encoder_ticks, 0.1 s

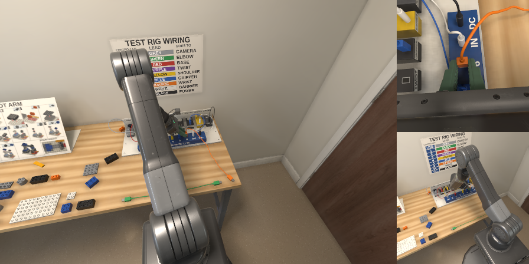R joints -10 61 85 -49 55 138, 608 -84 68, -1 -63 -78, -100 1 0, 16. Torso joints 530. Base. Head -12 44. Camera -88 -17 755, 70 -15 -70, -21 -98 0
1932,2743,3018,1487,2670,3618,16,530,0,0,2048,1912,2549

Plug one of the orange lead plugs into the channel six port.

1933,2738,3020,1487,2667,3615,0,530,0,0,2048,1913,2548
